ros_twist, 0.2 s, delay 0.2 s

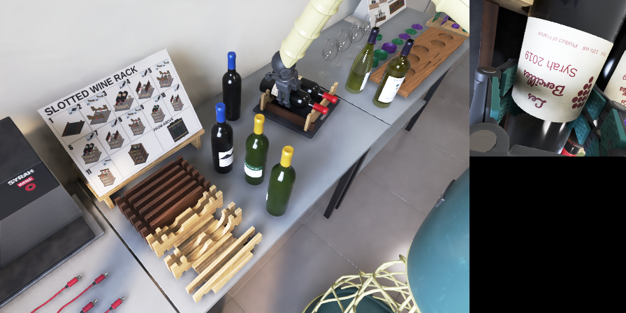R 798 -401 885, 5 -43 -90, 10 -90 43, 73. Base. Camera 276 491 1708, 43 -46 -77, -73 -68 0

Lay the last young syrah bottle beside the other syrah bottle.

twist: {linear: {x: 0.000, y: -0.001, z: -0.020}, angular: {x: 0.00, y: 0.00, z: 0.00}}
gripper: {position: 0.063}
cmd_vel: {linear: {x: 0.000, y: 0.000}, angular: {z: 0.00}}
